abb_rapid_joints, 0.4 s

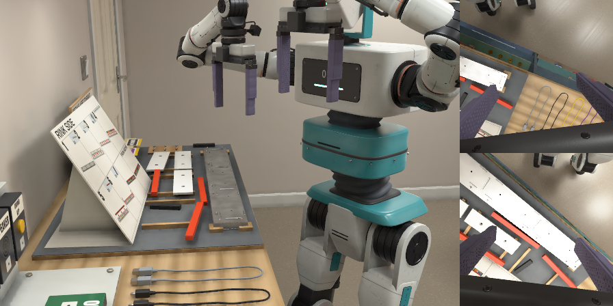R joints 101 40 -63 117 -66 115 -95, 336 -160 258, 0 0 -100, 0 100 0, 128. L joints 123 36 -82 91 -60 115 -117, 403 179 350, 0 0 -100, 0 100 0, 128. Torso joints 403. Base. Camera 1156 939 531, -57 -77 -28, -80 59 -1
T_ROB_R: MoveAbsJ [100.5,39.8,-63.0,117.1,-65.5,115.1,-95.2], vmax, fine, tool0;
T_ROB_R: g_MoveTo 128.0;
T_ROB_L: MoveAbsJ [123.1,36.4,-82.3,91.0,-60.3,115.3,-116.7], vmax, fine, tool0;
T_ROB_L: g_MoveTo 128.0;
Set_torso [402.6];
Set_base [0.0,0.0,0.0];

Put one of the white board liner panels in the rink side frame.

T_ROB_R: MoveAbsJ [100.7,39.5,-63.1,117.0,-65.5,115.2,-94.9], vmax, fine, tool0;
T_ROB_L: MoveAbsJ [123.1,36.8,-82.1,91.4,-60.3,115.3,-116.7], vmax, fine, tool0;
Set_base [0.7,-0.7,-8.3];
